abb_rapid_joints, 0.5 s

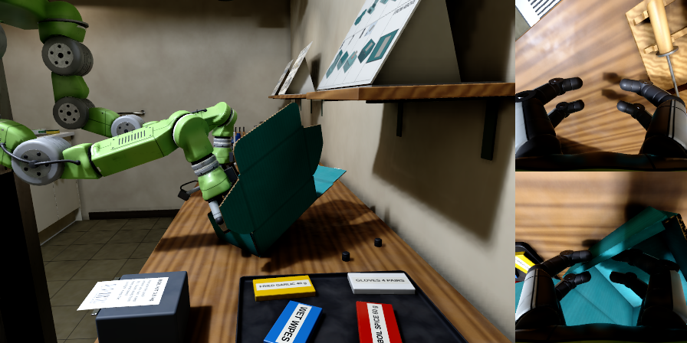R joints -7 -10 57 60 28 -99 -54, 599 -140 63, 40 2 -91, -3 100 1, 23, tips 18 -19 130, 18 20 131, -18 20 131, -18 -23 132. L joints 6 -1 58 46 55 -137 -72, 525 228 53, -8 -6 -100, 48 87 -9, 47, tips 18 32 131, 18 -32 131, -18 -32 131, -18 32 131. Torso joints 734. Base. Camera 650 -911 361, 0 98 -21, 100 -1 -3
T_ROB_R: MoveAbsJ [-7.3,-10.4,56.6,59.9,28.2,-98.7,-54.0], vmax, fine, tool0;
T_ROB_R: g_MoveTo 23.2;
T_ROB_R: Set_thumb [18.3,-19.0,130.3];
T_ROB_R: Set_index [18.4,20.1,130.7];
T_ROB_R: Set_middle [-18.4,19.7,130.5];
T_ROB_R: Set_ring [-18.4,-23.3,132.1];
T_ROB_L: MoveAbsJ [5.6,-0.8,57.9,45.8,55.3,-137.2,-71.9], vmax, fine, tool0;
T_ROB_L: g_MoveTo 47.5;
T_ROB_L: Set_thumb [18.0,31.6,130.9];
T_ROB_L: Set_index [18.4,-31.9,130.8];
T_ROB_L: Set_middle [-18.4,-32.1,130.5];
T_ROB_L: Set_ring [-18.4,31.8,130.9];
Set_torso [734.2];
Set_base [0.0,0.0,0.0];

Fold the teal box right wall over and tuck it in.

T_ROB_R: MoveAbsJ [-9.2,-5.9,55.2,56.2,27.3,-98.3,-52.3], vmax, fine, tool0;
T_ROB_R: g_MoveTo 20.0;
T_ROB_R: Set_thumb [19.3,-18.0,129.3];
T_ROB_R: Set_index [18.4,18.0,129.7];
T_ROB_R: Set_middle [-18.4,20.0,130.6];
T_ROB_R: Set_ring [-18.4,-21.5,131.8];
T_ROB_L: g_MoveTo 47.7;
T_ROB_L: Set_index [18.4,-32.1,130.8];
T_ROB_L: Set_middle [-18.4,-32.4,130.6];
T_ROB_L: Set_ring [-18.4,31.6,130.9];
